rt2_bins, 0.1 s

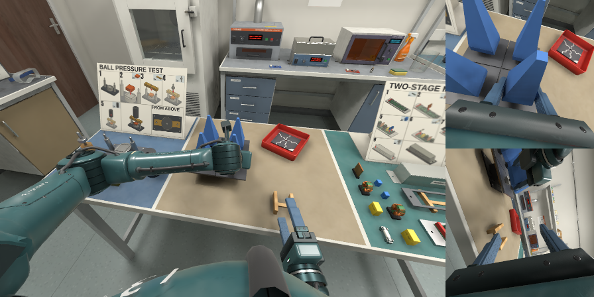R 363 -101 89, 98 18 -4, 4 0 100, 80. L 527 59 95, 71 1 -71, 1 -100 0, 55. Base. Camera 111 15 515, 73 14 -67, 18 -98 0

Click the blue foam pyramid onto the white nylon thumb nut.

0 128 128 128 128 128 128 69 128 128 127 128 128 128 141 128 128 128
